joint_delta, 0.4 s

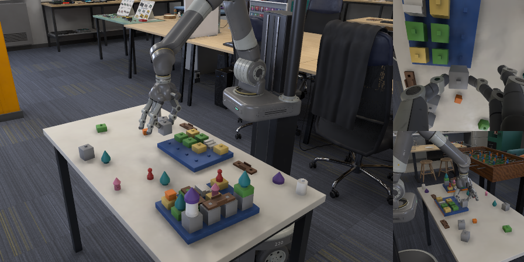R joints -12 15 0 118 -15 54 -20, 504 96 109, 1 0 -100, 95 32 0, 38, tips 0 -32 176, 30 96 176, 0 30 177, -30 95 176. Torso joints 630. Base. Camera 854 1399 684, -32 -85 -42, -94 35 0

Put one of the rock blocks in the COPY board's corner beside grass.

R466518511498503485563485t500513497i500500500m500480493r500500500 B500500500
